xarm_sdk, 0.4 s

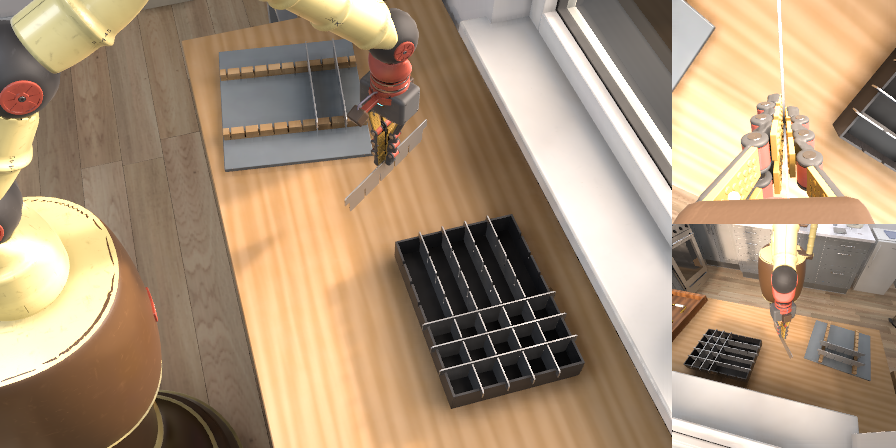R 681 72 160, 0 1 -100, 48 -88 -1, 1. Base. Camera 274 -799 1284, 19 55 -81, 93 -37 -3
arm.set_servo_cartesian([680.6, 71.7, 160.4, -179.7, -0.2, 28.9])
arm.set_gripper_position(8)
base.move(0.0, 0.0, 0.0)

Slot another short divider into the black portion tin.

arm.set_servo_cartesian([711.6, -47.4, 160.6, -179.8, -0.2, 12.6])
arm.set_gripper_position(0)
base.move(0.1, 0.0, 0.0)
